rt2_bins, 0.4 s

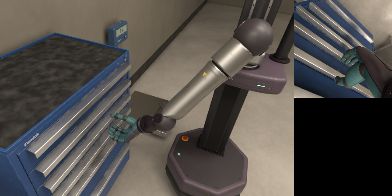R 499 -410 64, 0 -100 0, 0 0 -100, 49, tips 15 15 124, 21 78 125, 4 79 125, -12 79 122, -27 81 109. Camera 1016 -75 659, -74 -29 -61, -40 92 5

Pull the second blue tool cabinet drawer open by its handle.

0 128 89 127 128 128 128 124 128 128 128 128 128 128 128 128 128 128 128 128 128 128 128
